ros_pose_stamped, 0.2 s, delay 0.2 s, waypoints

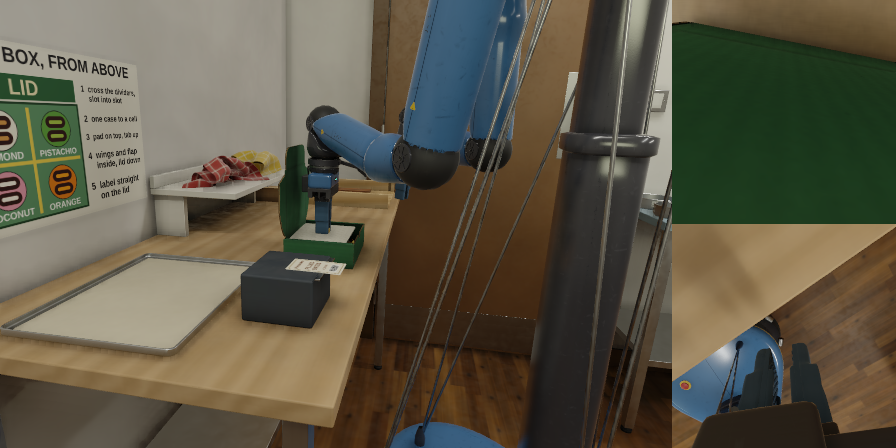R 295 -427 880, 8 -2 -100, -26 -97 0, 14. L 386 -36 862, 0 0 -100, 18 -98 0, 13. Base. Camera 41 814 1100, 34 -91 -24, -94 -35 3
right_pose: {position: {x: 0.2948, y: -0.4274, z: 0.8798}, orientation: {x: 0.990, y: -0.131, z: 0.042, w: 0.004}}
right_gripper: {position: 0.0143}
left_pose: {position: {x: 0.3857, y: -0.0358, z: 0.8616}, orientation: {x: 0.996, y: 0.088, z: 0.000, w: 0.000}}
left_gripper: {position: 0.0132}
base: {forward: 0.0000, left: 0.0000, turn_left: 0.000}

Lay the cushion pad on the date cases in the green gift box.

right_pose: {position: {x: 0.2950, y: -0.4268, z: 0.8799}, orientation: {x: 0.990, y: -0.131, z: 0.045, w: 0.008}}
left_pose: {position: {x: 0.3858, y: -0.0358, z: 0.8583}, orientation: {x: 0.996, y: 0.092, z: 0.000, w: 0.000}}
left_gripper: {position: 0.0095}
base: {forward: 0.0001, left: -0.0003, turn_left: 0.000}
